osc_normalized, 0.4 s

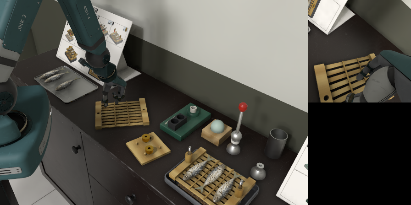R 328 307 913, -26 -7 -96, 79 56 -25, 21, tips 15 22 125, 15 72 126, 6 44 74. Base. Camera 343 -625 1597, 12 79 -60, 99 -15 1

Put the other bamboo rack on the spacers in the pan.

[0.222, 0.055, 0.010, 0.164, 0.013, -0.376, 0.57, 0.000, 0.000, 0.000, 0.000, 0.000, 0.000, 0.000, 0.000, 0.000, 0.000, 0.000, 0.000]
